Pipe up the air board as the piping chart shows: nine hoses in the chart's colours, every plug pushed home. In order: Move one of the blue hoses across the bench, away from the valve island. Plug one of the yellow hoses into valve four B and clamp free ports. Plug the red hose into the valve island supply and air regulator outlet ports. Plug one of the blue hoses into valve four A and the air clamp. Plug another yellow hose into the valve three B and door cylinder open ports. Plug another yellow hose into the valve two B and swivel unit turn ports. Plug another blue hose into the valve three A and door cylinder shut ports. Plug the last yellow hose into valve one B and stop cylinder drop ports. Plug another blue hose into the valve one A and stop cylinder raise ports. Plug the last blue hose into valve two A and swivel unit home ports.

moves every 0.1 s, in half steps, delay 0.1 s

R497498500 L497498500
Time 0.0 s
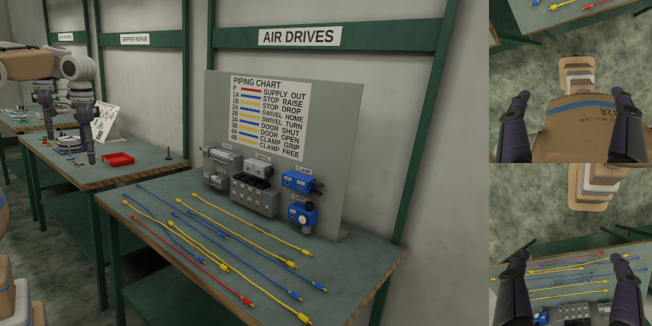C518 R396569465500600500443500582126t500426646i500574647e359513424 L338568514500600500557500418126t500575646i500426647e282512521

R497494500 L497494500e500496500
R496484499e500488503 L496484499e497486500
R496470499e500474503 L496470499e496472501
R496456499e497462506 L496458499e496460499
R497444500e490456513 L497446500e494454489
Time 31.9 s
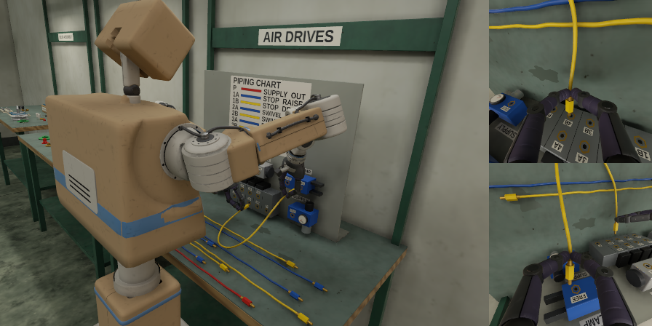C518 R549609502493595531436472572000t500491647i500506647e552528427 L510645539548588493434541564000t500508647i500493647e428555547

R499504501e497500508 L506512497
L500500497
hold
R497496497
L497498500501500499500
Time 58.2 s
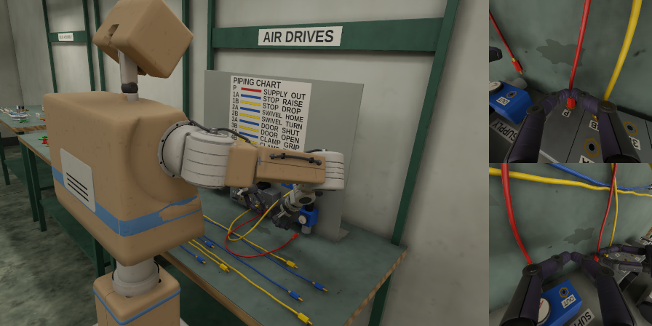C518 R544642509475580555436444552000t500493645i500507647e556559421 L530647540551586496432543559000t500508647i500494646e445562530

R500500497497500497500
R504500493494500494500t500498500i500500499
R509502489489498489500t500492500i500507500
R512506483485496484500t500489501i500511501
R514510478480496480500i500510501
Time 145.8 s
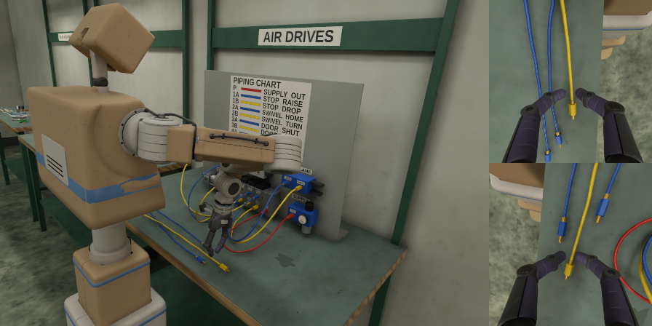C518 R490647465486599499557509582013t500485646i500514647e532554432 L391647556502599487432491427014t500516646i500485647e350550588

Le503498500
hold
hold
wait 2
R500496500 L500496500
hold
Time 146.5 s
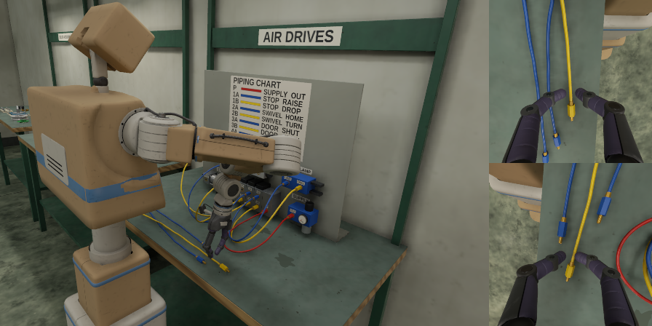C518 R490648465486599499557509581013t500485646i500514647e532554432 L391648556502599487433491426014t500516646i500485647e350550589

L501498499
R499498499 L500498497
hold
hold
R506504494 L490504504
R513510490 L483510511
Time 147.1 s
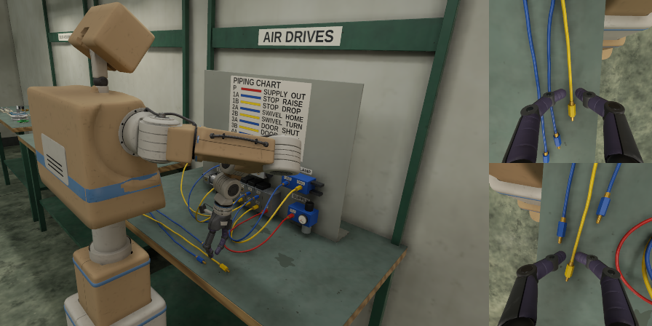C518 R490648466486599499557509581013t500485646i500514647e532554432 L391648556502599487433491426014t500516646i500485647e350550589

R517514489501502499500 L479514512
R519516487 L480516514
R514516489500502500500 L484516510
R507516493 L490516504
R501512496 L494512500
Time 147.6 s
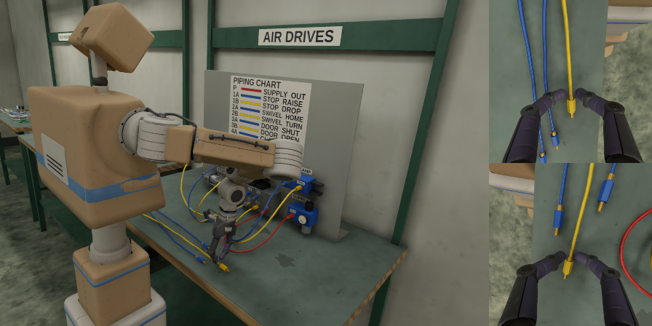C518 R494651464487599499558508581013t500485646i500514647e532556428 L387651559502599486433491426014t500516646i500485647e345552588

R499510496t500505500i500495500 L497510497t500495500i500506500
R497506497 L499506496
R499504499t500505500i500495500 L500504497t500495500i500506500
R499502499t500505500i500494500 Lt500495500i500506500
Rt500505500i500495500 L499500499t500495500i500506500
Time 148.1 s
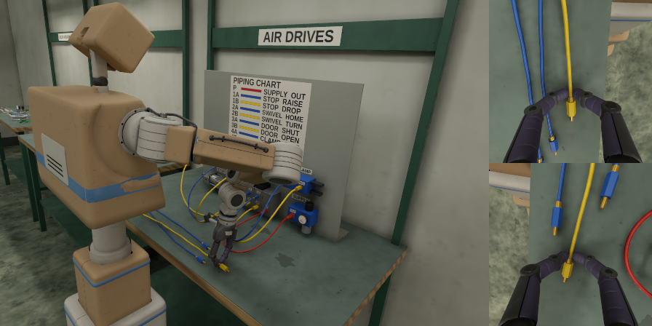C518 R494655463487599499558509581004t500489646i500510647e532558428 L386655559502599487433491426004t500511646i500491647e345554587

Rt500505500i500495500 Lt500495500i500506500
Rt500503499i500497499 Lt500498499i500503499
Rt500513494i500482491 Lt500487494i500519491
Rt500523487i500468481 Lt500476487i500532480
Rt500529482i500459472 Lt500470482i500541471
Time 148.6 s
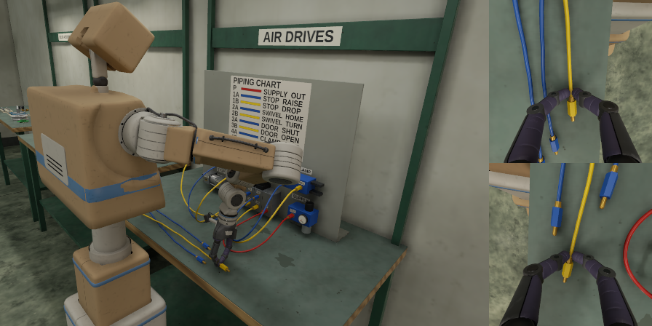C518 R494655463487599499558508581002t500491647i500509647e532558428 L386654559502599487433491426002t500510647i500492648e345553587

R497500497
R497494497 L499492496
R497484497 L499482496
R497470497 L499470499
R500462497 L499462499
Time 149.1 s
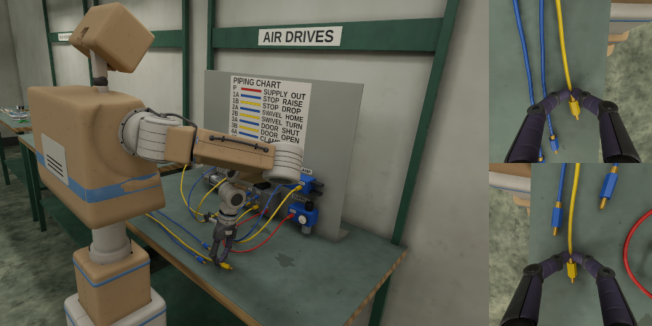C518 R494654463487599499558509581000t500492646i500508647e532557427 L386653559502599487433491426000t500509647i500493647e345553587

R500472497 L499472499
R500488497t500523487i500467480 L499488499t500476486i500533478
Rt500517491i500475487 L499496499t500482491i500525486
Rt500514493i500479490 Lt500484493i500521489
hold
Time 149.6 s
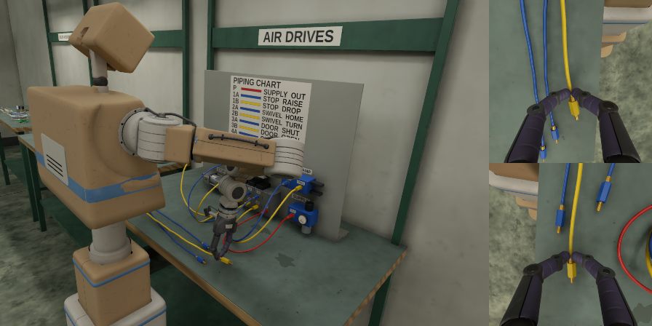C518 R494649463486599499558509581000t500491647i500509647e533554427 L386648559502599487433491426000t500509647i500493647e343550587

Rt500515493
hold
hold
hold
R501492501501498499500 L504492501501504499500
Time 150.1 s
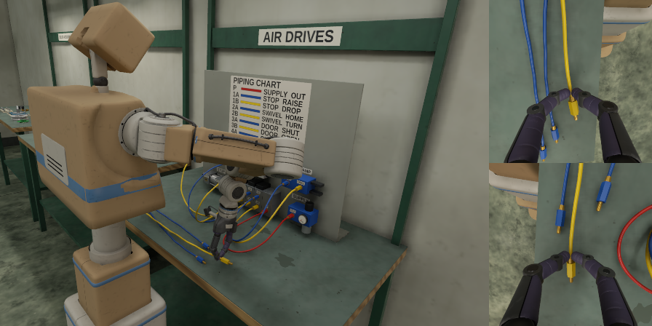C518 R494649463486599499558509581001t500491647i500509647e533554427 L386648559502599487433491426001t500510647i500492648e343550587

R503484506501496496500 L508484506504508499500
R507472513501490493500 L517472512508516500500
R511462517502486490500 L527462516511524500500
R514452523502482487500 L535452522514530500500e548464509
R515446524502480484500 L539446523514534500500e549456505
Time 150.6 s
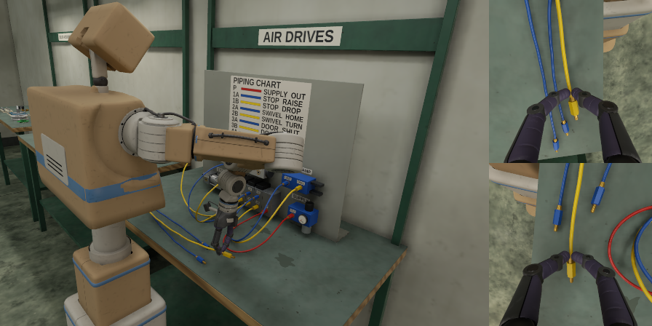C518 R496644466491600500554505584001t500491647i500509647e533551430 L389644562501600491425495434001t500510647i500492648e347547588

R519440529503476486500 L544442522513536499500
R521438530504474487500e491432528 L546442519513534496500
R524434533506470489500e487422524 L552442516513536493500
R525430534504468490500e486420514 L555442513511536492500
R528430534504466490500e487434501 L555442513511536492500
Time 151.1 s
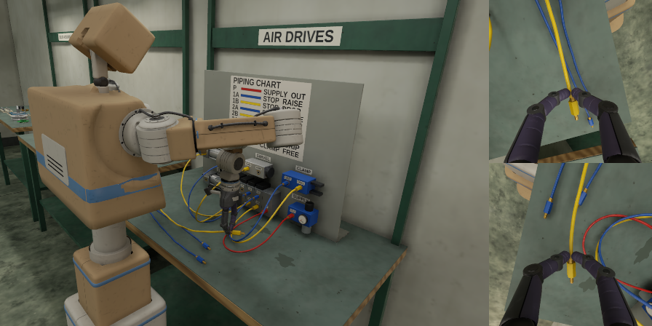C518 R502629474503600503534496594001t500491647i500509647e531536437 L401630568503600503409504460001t500509647i500492648e358537589

R531428537506464489500e487444496 L558440513510536490500
R526432538507466490500e487452496 L558442511510536490500
R524436541507464490500e483446500 L562444506510536490500
R514448545504464490500e481454513 L566452499510536490500
R504460550504464490500e481470524 L569460491510536490500
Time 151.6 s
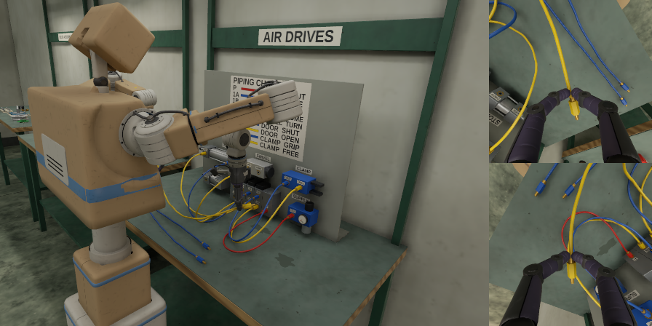C518 R509612484510599510503490599001t500491647i500509647e528520436 L417615571513599509401514491001t500509647i500492648e364527587

R494472554507466490500e484484530 L572468482510536490500
R488478559509464489500 L577470475510536490500
R484484561507466490500 L577474473509536489500
R482486562507466490500 L577476473509536489500
R482486562507466490500 L578476471510536490500
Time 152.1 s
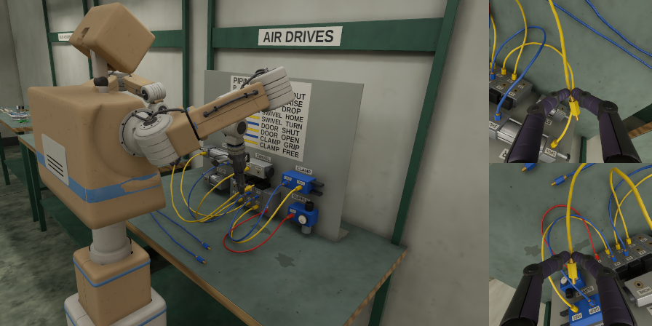C518 R508605497514597518473486595001t500491647i500509648e523515444 L435608568523597512404520521000t500509647i500492648e376523584

R484484561507464490500 L578476471510536490500
R484484561507464490500 L578474471510536487500e546492478
R484484561507466490500 L578476471510536487500e541492479
R484486555507470490500 L571480475509532489500t500482491i500526486
R485488548507472493500 L562484478507528490500t500479489i500529483
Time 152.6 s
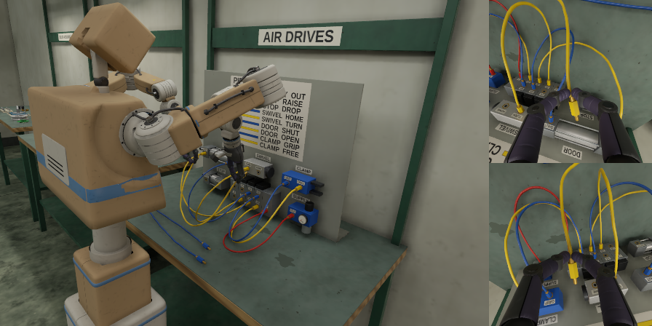C518 R504602516515595528442485580001t500492647i500509648e518514453 L458602561536593510421525555000t500509647i500492648e388520578

R488490534506480494500 L544490485506520494500t500476487i500533480
R493492521503486497500 L527494488504512496500t500478488i500531481
L513496493503506497500t500484492i500523488
R497496500501498499500 Li500521489
hold
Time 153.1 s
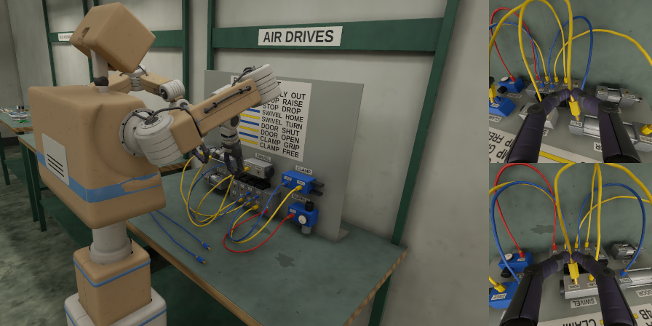C518 R502600524513593534429485568001t500492647i500509648e516514457 L469600557542591508432525569000t500509647i500493647e394521575

R499498499 L496498499499500499500t500484492
R499498499
hold
hold
hold
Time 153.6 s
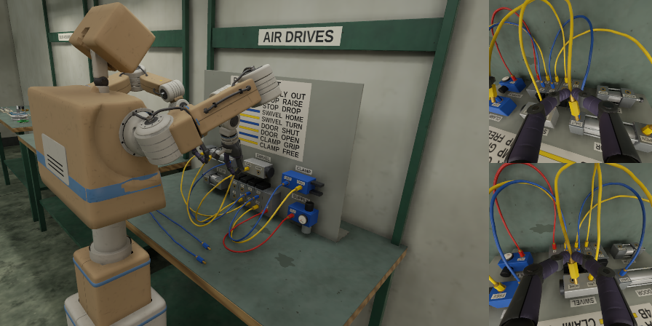C518 R502600525514593534428485568001t500492647i500509648e516514457 L469600557542590507432526569000t500509647i500493648e393521576

hold
R497498497 L497496497
hold
hold
hold
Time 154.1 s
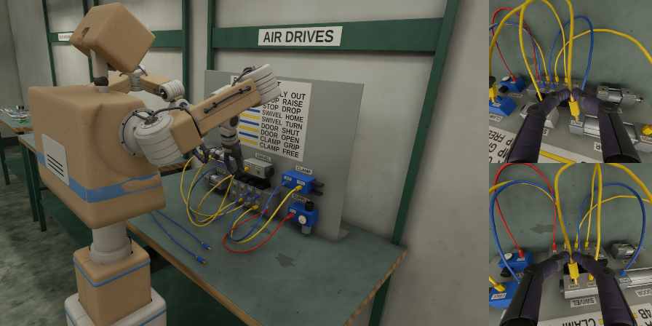C518 R502600524514593534429485568001t500492647i500509648e516514457 L469600557542590507432526569000t500509647i500493648e393521576

B500504500
B500515500
R496496499 B500531500
B500545500
B500552501
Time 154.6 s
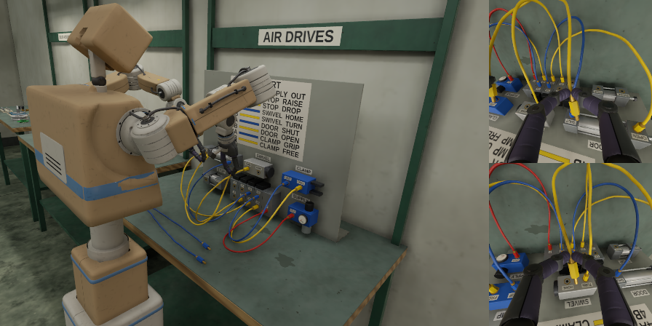C518 R496600529513593535429485568001t500492647i500509648e511514461 L463600562542590508432526569000t500509647i500493648e388521580

B500551501
B500544500
B500531500
hold
hold
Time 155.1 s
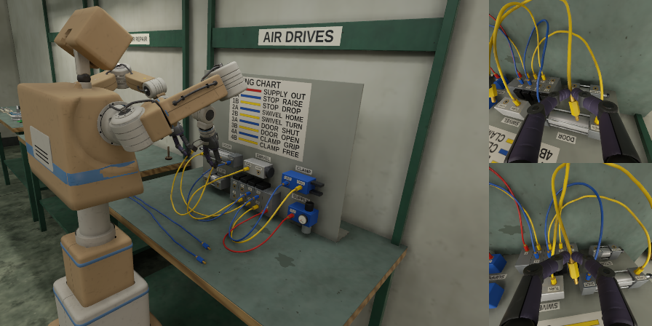C518 R479600545514593534428486568001t500492647i500509648e495514476 L446600578542590507432527569000t500509647i500493648e372521596

hold
hold
L493498504500500500500
hold
L496498499
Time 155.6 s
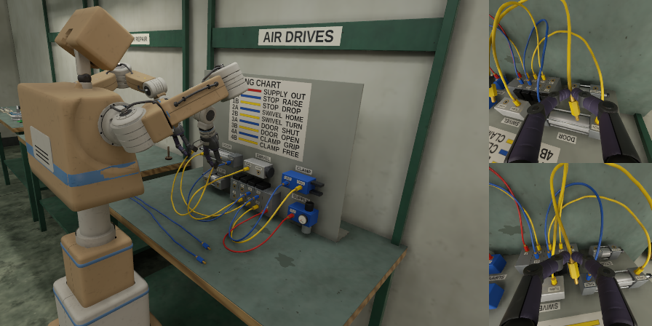C518 R480600545514593534428485568001t500492647i500509648e494514477 L447600578542590507432526569000t500509647i500493648e371521596

hold
hold
hold
hold
R499498499 L499498499
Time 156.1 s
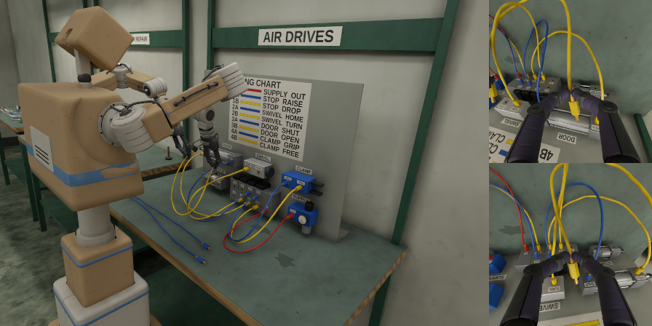C518 R480600545514593534428485568001t500492647i500509648e494514477 L447600578542590507432526569000t500509647i500493648e371521596

R499508501 L501506499
R501522507 L507520499
R504544516 L516540502
R507564524 L524558505
R507584530t500516492i500476488 L532572505t500483491i500524487
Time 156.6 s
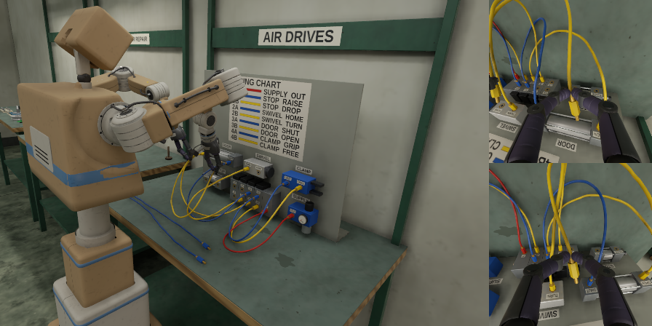C518 R481605546514593534428486568001t500492647i500509648e495518480 L449604578542591507432526569000t500509647i500493648e374524596

R510592533t500519491i500473485 L535582505t500480489i500527484
R510596533t500521489i500469482e488570539 L537586503t500478488i500531481
R511598534t500524486i500466478e484572538 L535586505t500475486i500534478
R511596534t500526484i500463475e480576537 L537584506t500473484i500537475
R512596533t500528483i500460472 L537586506t500471482i500540471
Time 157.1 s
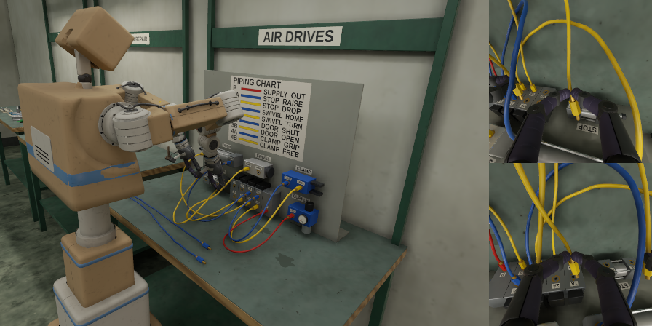C518 R484632556514593533429486568000t500492646i500508647e493535489 L459628580541591507432526569000t500509647i500493647e383539593

R511590531 L534580506
R510574527 L528566506e527550468
R507554518 L520548503
R503534511e484544507 L513530502i500538472
R500514503e494528500 L503512500
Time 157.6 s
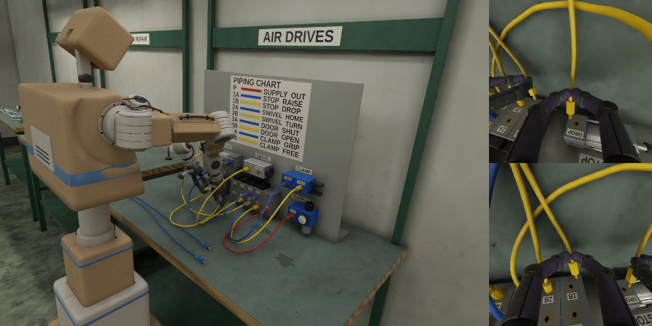C518 R487650563513593534428486568000t500492646i500508647e486552496 L467645582542591507432526569000t500509647i500495647e390553586

Rt500523487i500467479 Lt500476486i500532479
Rt500517491i500475486 Lt500482490i500524486
Rt500514493i500479489 Lt500485493i500520490
R499496499500502500500
Li500520489
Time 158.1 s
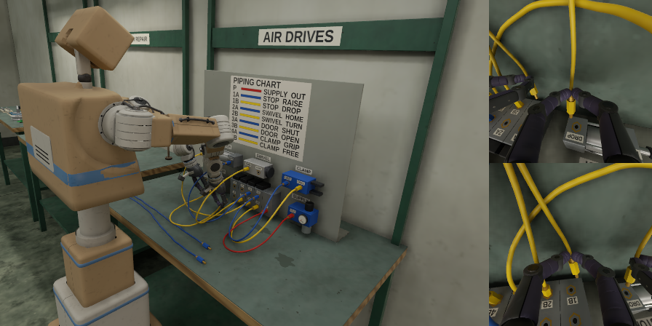C518 R487653564514593534428485568000t500492646i500509647e486555495 L467647582542590507432526569000t500510647i500494647e391555585

hold
hold
L497498500
hold
hold
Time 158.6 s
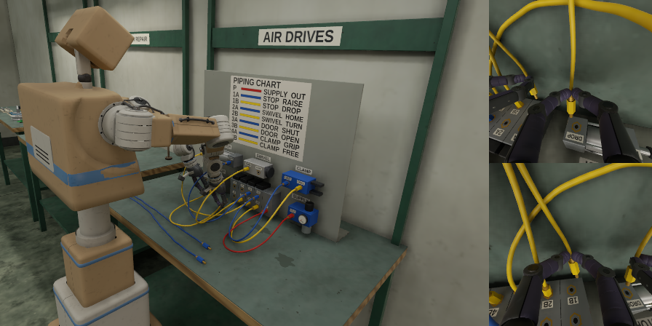C518 R487653564514593534429486569000t500492646i500509647e486555496 L467647582542590507432526569000t500510647i500494647e391555585

hold
hold
hold
hold
hold
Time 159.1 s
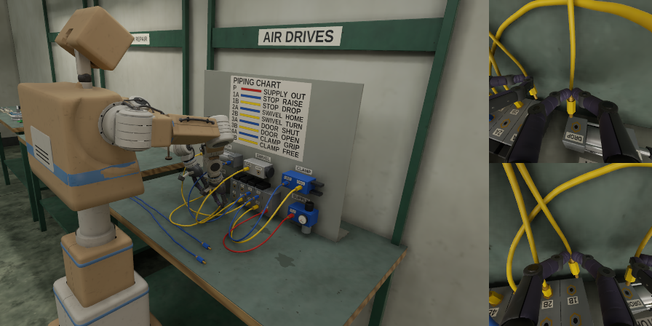C518 R487653564514593534429486569000t500492646i500509647e486555496 L467647582542590507432526569000t500510647i500494647e391555585

hold
hold
hold
hold
hold
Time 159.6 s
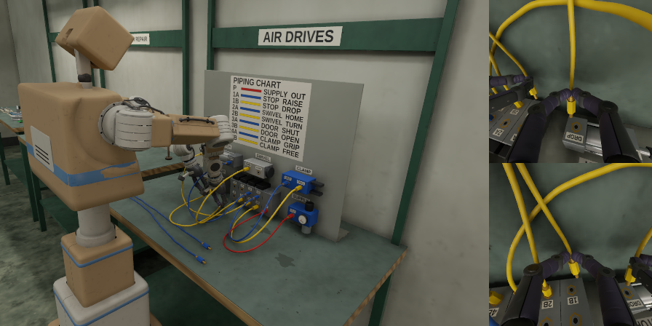C518 R487653564514593534429486569000t500492646i500509647e486555496 L467647582542590507432526569000t500510647i500494647e391555585

hold
hold
hold
hold
R507494501 L500494506
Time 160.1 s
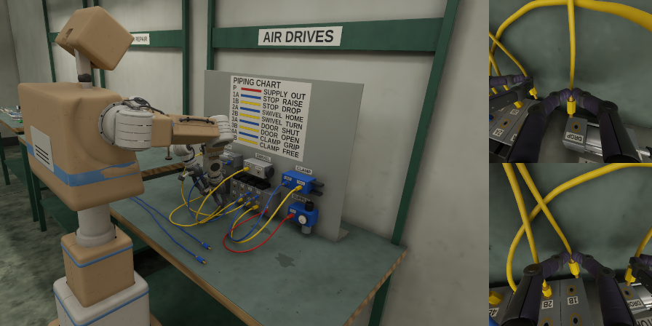C518 R487653564514593534429486569000t500492646i500509647e486555496 L467647582542590507432526569000t500510647i500494647e391555585

R517490506 L503492514
R524486507 L504490521
R523484506 L504490521
R518486504 L501492516
R510492502 L500494508
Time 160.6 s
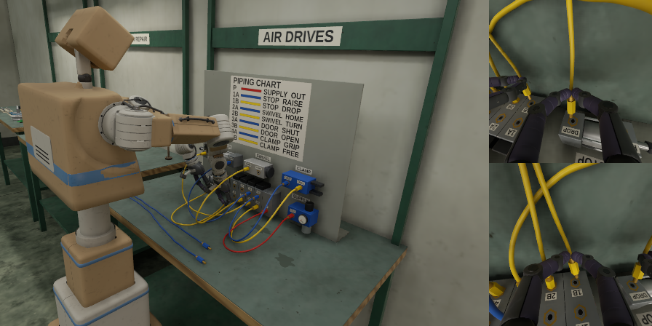C518 R491651566514593534429486569000t500492646i500509647e486554496 L468646586542591507432526569000t500510647i500494647e391554585

R503494500
hold
hold
hold
hold
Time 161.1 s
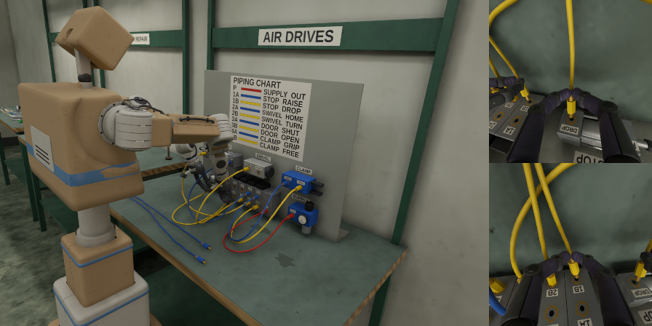C518 R493650566514593534429486569000t500492646i500509647e486554496 L469646587542590507432526569000t500510647i500494647e391554585

hold
hold
hold
L497496500
hold
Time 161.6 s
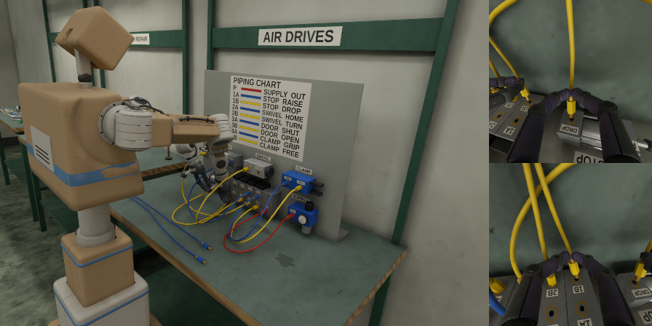C518 R493650566514593534429486569000t500492646i500509647e486554496 L469646587542590507432526569000t500510647i500494647e391554585

hold
hold
hold
R501498501 L501498501
R504498504 L504498504
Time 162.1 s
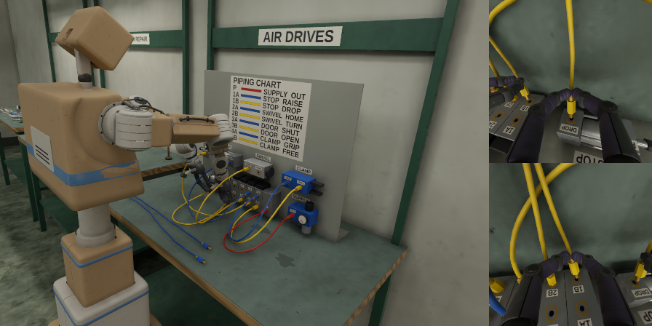C518 R493650566514593534429486569000t500492646i500509647e486554496 L469645587542590507432526569000t500510647i500494647e391554585

R507498507 L507498507
R508496506 L506498509
R507498504 L503498506
R503496503 L503496503
R494490503 L500488500
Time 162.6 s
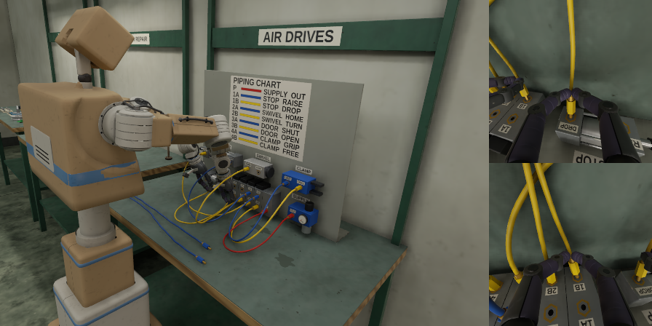C518 R495650568514593534429485569000t500492646i500509647e484555497 L471646589542591507432526569000t500510647i500494647e392555583

R490480504 L496478499
R489476508t500516492i500477488 L496472501t500481490i500524486
R491476511t500518491i500473485 L500472503t500479489i500528483
R498482513t500521489i500470482 L506480509t500476487i500531480
R507488513t500523487i500466479 L510488513t500474485i500534477
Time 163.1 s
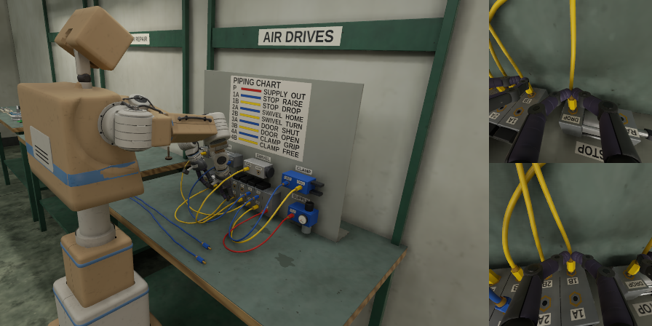C518 R493646570514593534429486569000t500492646i500508647e483553498 L471641589542591507432526569000t500509647i500495647e392553584

R513494513t500526484i500463475 L511494514t500472483i500537474
R514496514t500528483i500460472 L513496516t500470482i500538472
R517496517i500461472 L515496521
R518494519 L518494524
R518494516 L517494523t500471482
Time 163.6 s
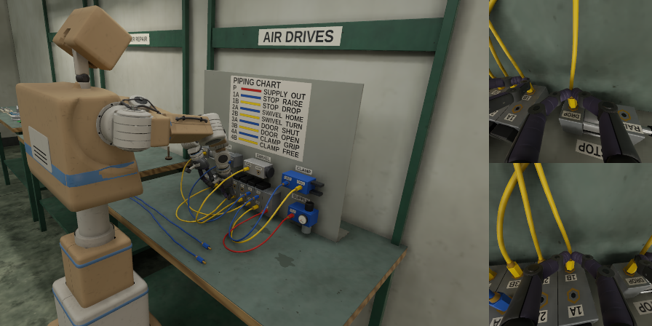C518 R494646572513594533429486569000t500492646i500508647e479555501 L473641591541591506432526569000t500509647i500495647e394554581

hold
L510494516
hold
Rt500527483 Li500537473
Rt500520488i500470481 L508494514t500479488i500528482
R507496507t500505496i500490494 L506494511t500494495i500508494
R504496504t500494499i500505499 L504494507t500505499i500492500
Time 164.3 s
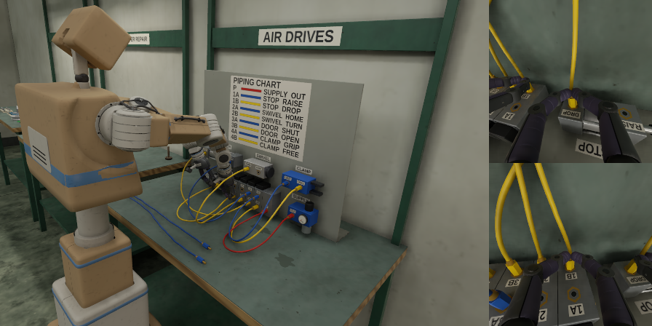C518 R495646573513594533429486569000t500492646i500508647e478556502 L473641592541591506432526569000t500509647i500495647e395555579

R501494501t500493500i500507500 L501496504t500506499i500490500
R497496497t500492501i500509501 L496496499t500507501i500489501
R493492493t500495501i500510502 L490496490t500504500
R490480487t500499500i500509502 L487488490t500501500i500498500
R486464480t500501500i500502500 L485484490
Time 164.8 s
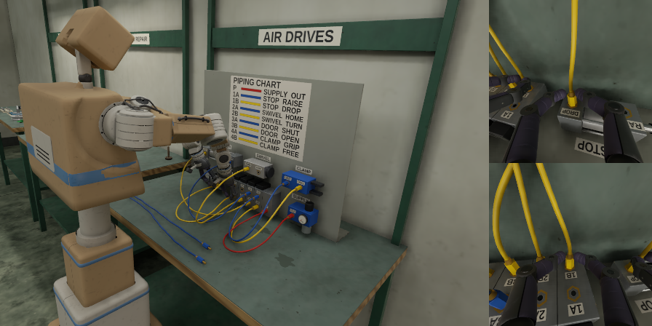C518 R495646573514593534429486569014t500484646i500514646e480554500 L474641593542591507432526569015t500516646i500485646e394553582

R486442472i500499500 L479474487
R485422467i500498500e533436476 L471466478i500501500
R483406463i500498500 L458456471
R482398459 L447448463499498501500e468454534
R482394459499502501500 L447434463497492503500
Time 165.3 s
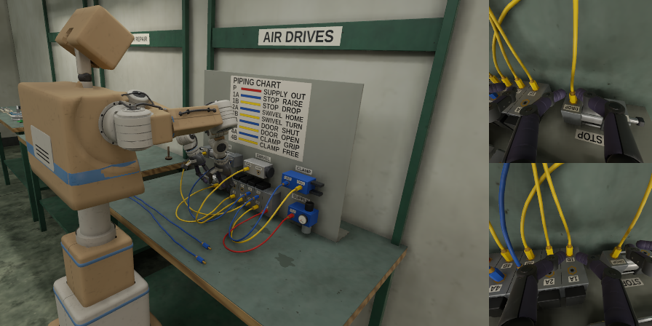C518 R492631567514593535429485569014t500485646i500515647e489541494 L468635588542590508432526569014t500516646i500485646e388547588

R482396459497506503500 L452422468494484503500
R483404460497512506500 L461410480493476504500
R485414459494520508500e499444479 L468406493491470508500
R484432452494528511500e497454483 L467406498490466510500
R481450443493534513500 L460412500489462508500
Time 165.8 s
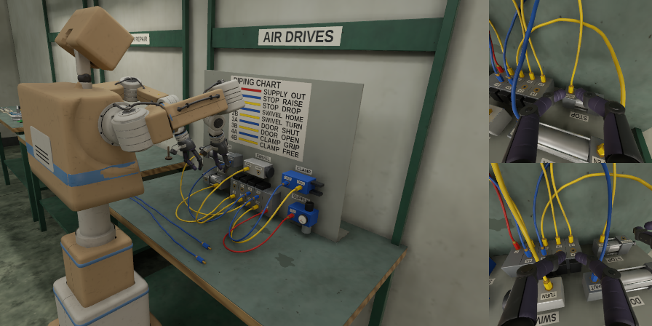C518 R488608558514593533433484573013t500485646i500515646e493524485 L457617582540591510424527559014t500516646i500485646e381533593

R478476432493536513500 L443434502489460508500e477454503
R477490422493538513500e512478469 L428454506490460510500e467454507
R476506418494538514500e515484466 L415482507490462510500e460464514
R474512413493538515500e516486465 L407502507489460508500e455470516
R474520416493536515500e515492469 L407526507489462508500e456490521
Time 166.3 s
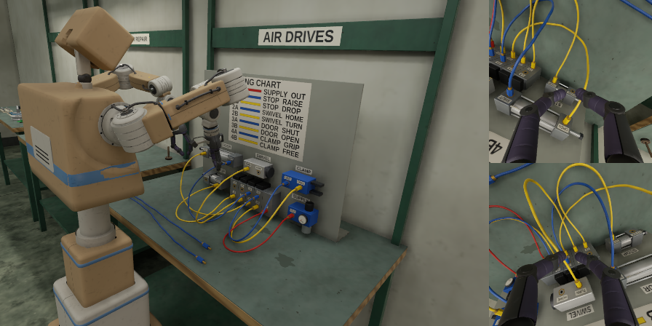C518 R483600539513596525463482591013t500485646i500515646e496517477 L441600584529595513407525525014t500516646i500485646e374521595

R476526418493536513500e516500470 L409540507489462508500
R477532419493538513500e522516473 L412552507489462511500
R478536423493538513500e523522475 L418556508490462510500
R481544426493538515500 L419560506489462508500
R482554433494536514500 L421560508490462507500
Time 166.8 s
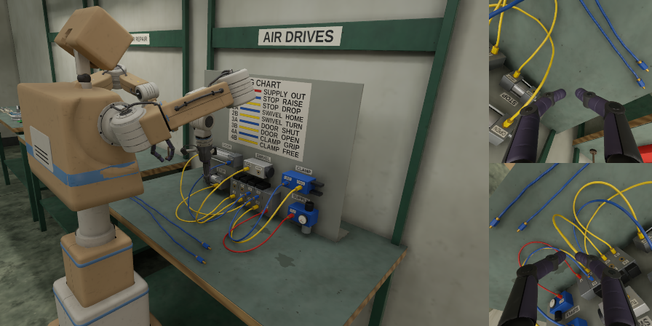C518 R477608519508598517496484599013t500485646i500515646e501518469 L419611586518598512402520490014t500516646i500485646e363523601

R484562443494536514500 L419562506489462508500
R484568449493536513500 L419562506490460510500
R488570456494536511500 L421560508491462508500
R489574457496536513500 L421560508490462507500
R489576457496536513500 L419562506490464507500
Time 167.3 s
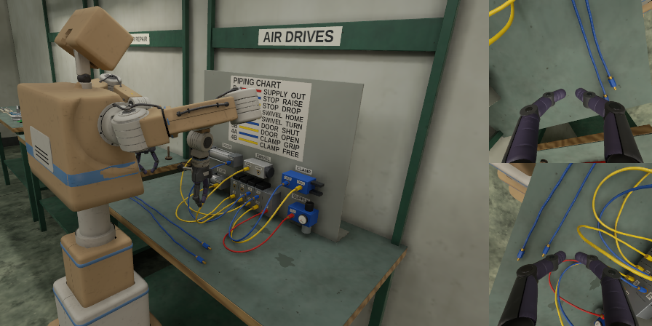C518 R473625504501600510530490595013t500485646i500515646e507531465 L398628588508599508411511456014t500516646i500485646e352535607

R488576459496534513500 L424562505490464507500
R489570466496530510500 L435558505493468507500
R492562474497526508500 L449552505494472506500
R495544483499520507500 L465540504496480504500
R497528489500512503500 L480526500497488500500
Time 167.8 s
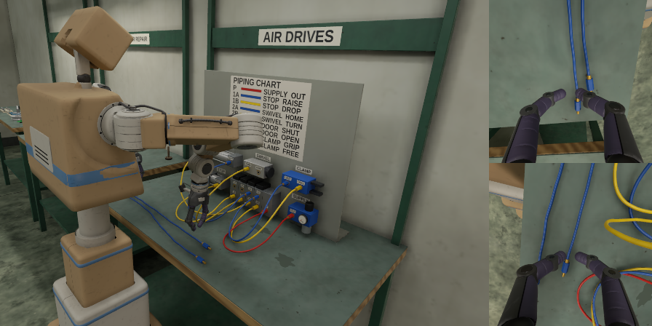C518 R471644496493600506556499583013t500485646i500515646e510547460 L380644589501600501428501431014t500516646i500485646e339546609

R497512494 L490510498
R497504497500500500500 L497502497500500500500
hold
hold
hold
